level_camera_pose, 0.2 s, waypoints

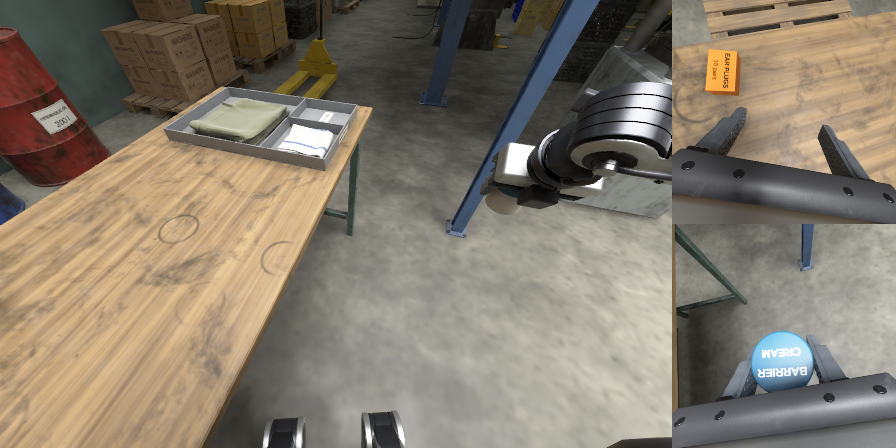R 291 287 326, 17 83 54, 95 0 -30, 55. L -673 337 191, -36 86 36, 70 0 71, 89. Base. Head -3 49. Camera 472, 0 75 66, 100 0 0
R573572331517583554595500470055 L332584298464586536570500571089 B500500500 E500500

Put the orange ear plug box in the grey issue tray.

R573572331517583554595500470050 L323587294461586534566500575089
